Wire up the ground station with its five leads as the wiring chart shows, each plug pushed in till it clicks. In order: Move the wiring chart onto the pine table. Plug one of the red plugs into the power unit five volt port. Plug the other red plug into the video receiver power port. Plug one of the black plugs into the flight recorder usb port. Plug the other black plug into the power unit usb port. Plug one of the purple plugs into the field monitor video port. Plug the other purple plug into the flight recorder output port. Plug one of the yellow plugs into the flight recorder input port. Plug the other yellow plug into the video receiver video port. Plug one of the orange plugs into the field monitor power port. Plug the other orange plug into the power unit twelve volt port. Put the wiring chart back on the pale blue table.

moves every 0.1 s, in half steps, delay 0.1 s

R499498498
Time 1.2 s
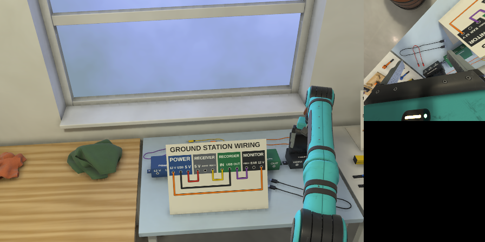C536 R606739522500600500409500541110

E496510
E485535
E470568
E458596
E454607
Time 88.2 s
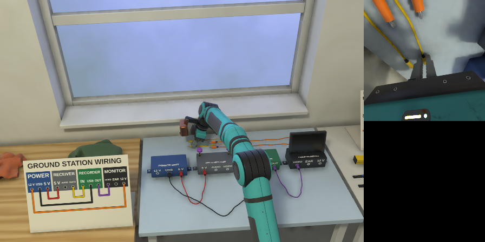C536 R496815620466594500502500400009

R427470474500506500500
R399468468500512500500
R380462467500516500500
R378450465500518500500
R386434464500518502500
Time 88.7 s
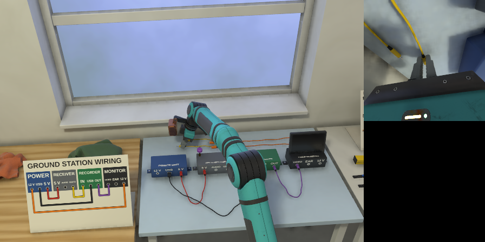C536 R477809615467594502495500400009

R401420463500520502500
R422406461500520502500
R441390461500520502500
R461376462500518502500
R481366465500518500500
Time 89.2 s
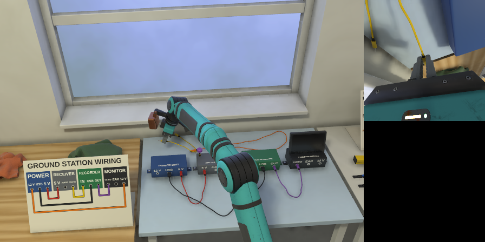C536 R458790607467594507480500402009

R498362472500518500500
R509358479500518500500
R519360480500518500500
R525360478500518500500
R528362469500520500500
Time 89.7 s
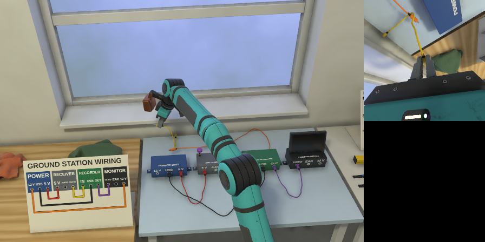C536 R458760602468594511466500406009

R530364465500520500500
R532368461500518500500
R535368460502518499500
R536374459500518500500
R538376456500518500500
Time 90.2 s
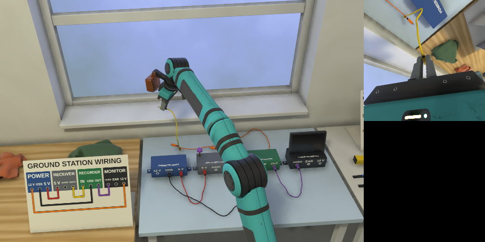C536 R465731595470594516453500412009

R542380452500518500500
R546386443500520500500
R553402429500520500500
R559422412500520500500
R568452395500520500500
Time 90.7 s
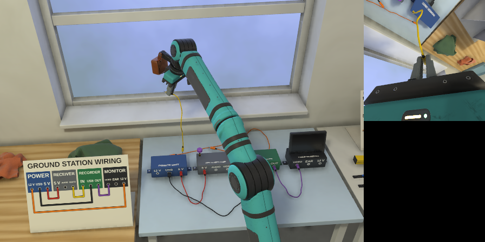C536 R475708583472594520441500420009

R571472386500520500500
R573490377500520500500
R571500378500518500500
R574508383501518499500
R579514389500518497500
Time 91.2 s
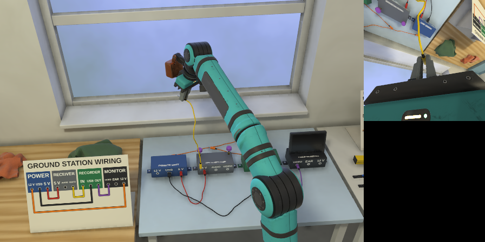C536 R490704558475594524429499429009

R581524392499518499500
R582532393499518499500
R583542395500520500500
R586550402500520500500
R590564420500520500500
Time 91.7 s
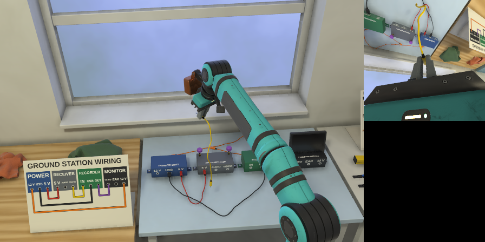C536 R508711535479594528420500440009

R595578443498520499500
R593592474498520499500
R588600496499520497500
R581606513501520498500
R578610520501518498500
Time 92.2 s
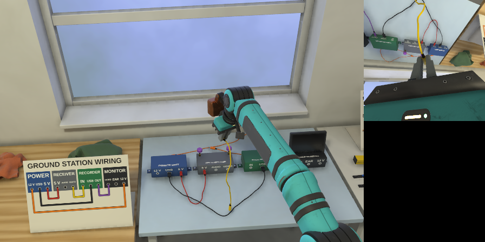C536 R527730527483594530412499453009

R576608523501518498500
R574608527501518498500
R568608528501518498500
R566608529500518500500
R566606529500518500500
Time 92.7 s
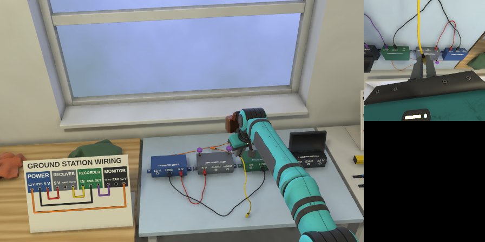C536 R543755533488594532406499466009

R567606532500520500500
R564608537501520498500
R559608542502518499500
R553612551502518499500
R544614559500518498500
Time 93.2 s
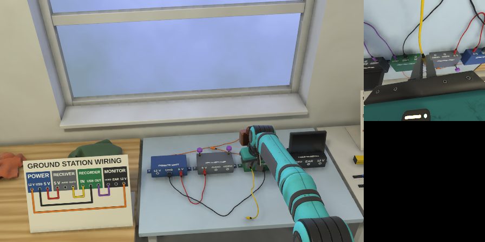C536 R557779541492594533402499479009

R532612565500518498500
R519608568500518500500
R511592566502514500500
R509574561502512500500
R506550549
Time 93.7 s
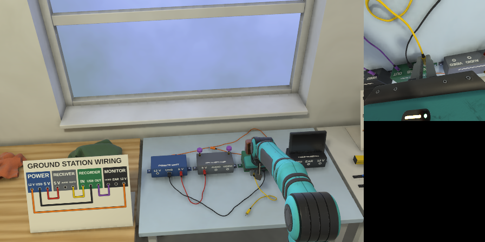C536 R563803556497594534400499492009

R506530532
R503512516
R502502506
hold
hold
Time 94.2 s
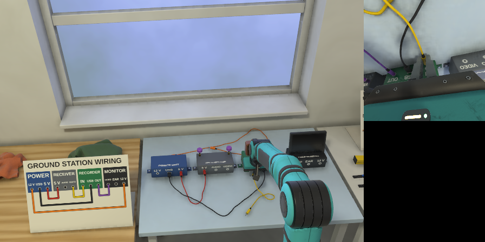C536 R564809562498594534400500494009

hold
hold
R502498502498500500500
R502498506496500500500
R501498510
R501496510
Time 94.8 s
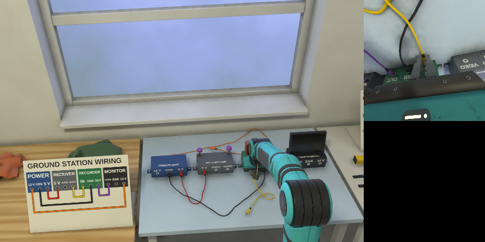C536 R564809563498595533400500494009

R501494510
R501496510
R501498510
R499498510
R499498510
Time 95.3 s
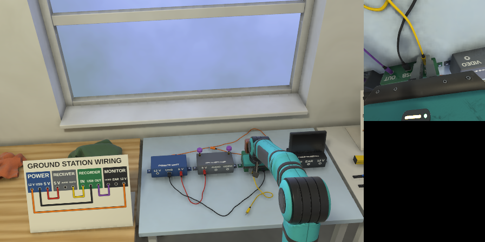C536 R564809566498595532400500494009

R499496510
R499496512
R499496512
R499496512
R499496514
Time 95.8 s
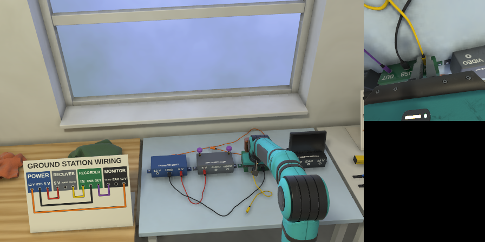C536 R564809567498595531400500494009

hold
hold
R498498500
R498498498
R498498496
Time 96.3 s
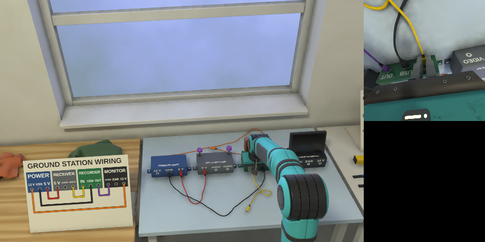C536 R564809568498595532400500494009

hold
hold
R500498496500498500515
hold
R500496498
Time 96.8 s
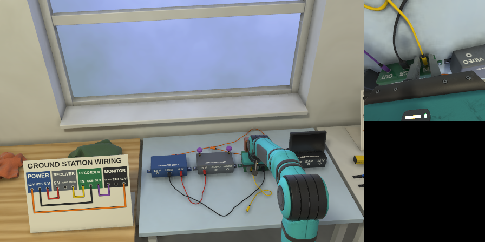C536 R563809568498595533400500494024

hold
hold
hold
R503480492500498500500
R503462486500492500500
R496454472500470500500
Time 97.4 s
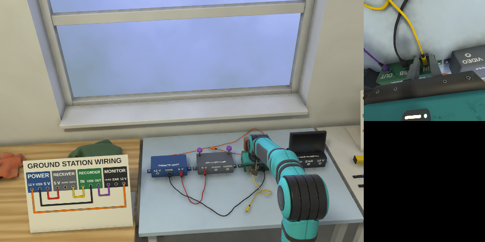C536 R564807567497595532400500492024

R489462459500448500500
R484478450500430500500
R483486445502424500500
R484492446501422503500
R486492447499422502500
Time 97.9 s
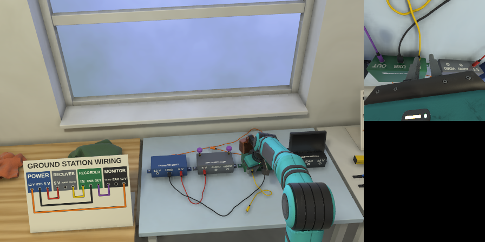C536 R560802557483594528415501447024

R488492448499420502500
R484492446500420500500
R484492446500420500500
R484494442498420501500
R488494442498420501500
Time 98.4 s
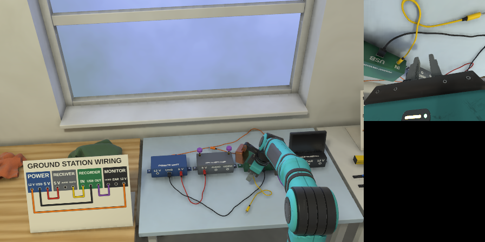C536 R557800546470594513461501408024

R490496441498420501500
R491494440498420501500
R491494439498420502500
R490494438498420502500
R492494439498420500500
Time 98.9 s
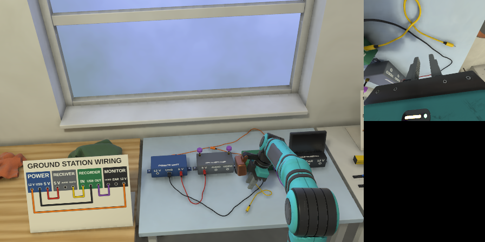C536 R555800533467594493521501402024

R493494439498420500500
R493494440498422499500
R493494441498422499500
R495496442498424499500
R497502451498432499500
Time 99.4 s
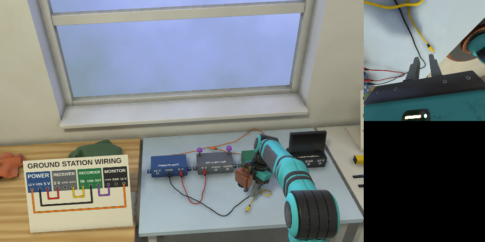C536 R553799520477594476573500431024

R498510460499446501500
R501520474498466501500
R500524486
R500518496
hold
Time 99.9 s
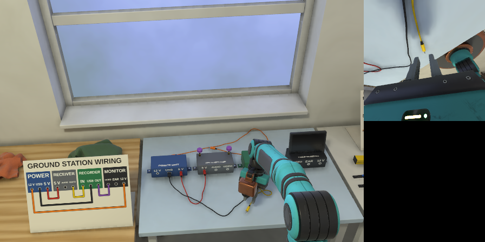C536 R553803515483594470588500452024

hold
R501498497
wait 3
R501514497500500500496
R501530497
R501544497
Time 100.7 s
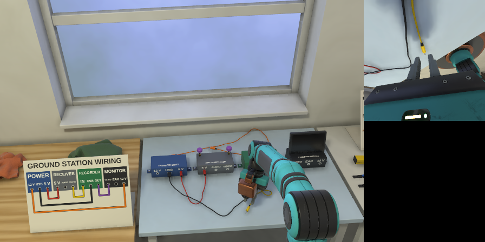C536 R553806515483594470588500452020

R500546500
R499538498
R500528500
hold
hold
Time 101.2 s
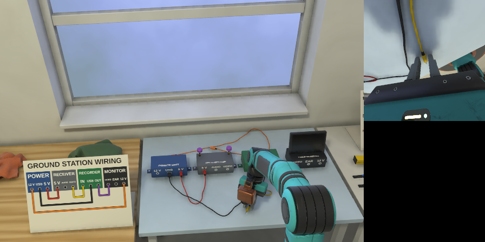C536 R553814515483594470588500452020

hold
R501498497502500499480
hold
hold
hold
hold
